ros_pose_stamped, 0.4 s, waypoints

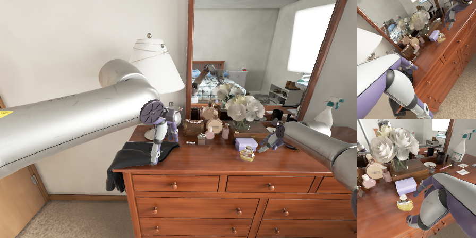R 728 -264 135, 24 50 -83, 87 -49 -4, 25, tips 16 18 136, 25 84 138, 6 35 93, -11 29 84. L 446 127 280, 0 0 -100, -98 22 0, 106, tips 17 12 136, 28 -115 137, 5 -116 138, -18 -116 134. Camera 61 16 561, 89 16 -42, 17 -98 0
right_pose: {position: {x: 0.7283, y: -0.2639, z: 0.1354}, orientation: {x: -0.829, y: -0.477, z: -0.242, w: 0.164}}
right_gripper: {position: 0.0250}
right_thumb: {thumb_x: 0.0157, thumb_y: 0.0180, thumb_z: 0.1362}
right_index: {index_x: 0.0255, index_y: 0.0844, index_z: 0.1380}
right_middle: {middle_x: 0.0055, middle_y: 0.0345, middle_z: 0.0932}
right_ring: {ring_x: -0.0109, ring_y: 0.0295, ring_z: 0.0843}
left_pose: {position: {x: 0.4459, y: 0.1274, z: 0.2800}, orientation: {x: 0.626, y: -0.780, z: 0.000, w: 0.001}}
left_gripper: {position: 0.1056}
left_thumb: {thumb_x: 0.0165, thumb_y: 0.0121, thumb_z: 0.1358}
left_index: {index_x: 0.0284, index_y: -0.1149, index_z: 0.1373}
left_middle: {middle_x: 0.0055, middle_y: -0.1156, middle_z: 0.1378}
left_ring: {ring_x: -0.0176, ring_y: -0.1161, ring_z: 0.1338}

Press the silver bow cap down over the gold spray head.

right_pose: {position: {x: 0.7032, y: -0.2722, z: 0.1500}, orientation: {x: -0.829, y: -0.478, z: -0.239, w: 0.165}}
right_gripper: {position: 0.0252}
right_thumb: {thumb_x: 0.0161, thumb_y: 0.0180, thumb_z: 0.1363}
right_index: {index_x: 0.0252, index_y: 0.0839, index_z: 0.1380}
right_middle: {middle_x: 0.0055, middle_y: 0.0358, middle_z: 0.0974}
right_ring: {ring_x: -0.0109, ring_y: 0.0305, ring_z: 0.0880}
left_pose: {position: {x: 0.4460, y: 0.1276, z: 0.2800}, orientation: {x: 0.626, y: -0.779, z: 0.000, w: 0.000}}
